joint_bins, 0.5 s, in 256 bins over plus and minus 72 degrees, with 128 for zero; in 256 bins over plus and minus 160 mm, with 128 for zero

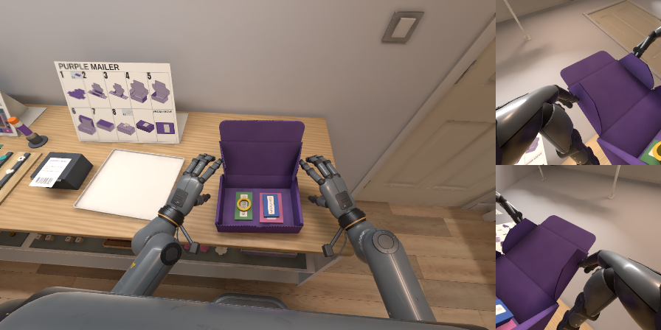R joints -32 21 -9 132 90 -16 -73, 461 -146 959, 72 38 -58, 51 27 82, 96, tips 17 -13 122, 29 108 123, 6 107 124, -18 107 121. L joints -36 24 -23 132 44 2 -36, 444 138 957, 76 -30 -57, -53 21 -82, 96, tips 17 13 122, 29 -108 123, 6 -107 125, -18 -107 121. Torso joints 733. Base. Camera 123 6 1479, 59 5 -81, 8 -100 0

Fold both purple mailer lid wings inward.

126 127 131 127 137 124 120 255 128 128 128 128 128 128 128 128 128 128 128 128 126 132 126 128 129 132 129 255 128 128 128 128 128 128 128 128 128 128 128 128 128 128 128 128
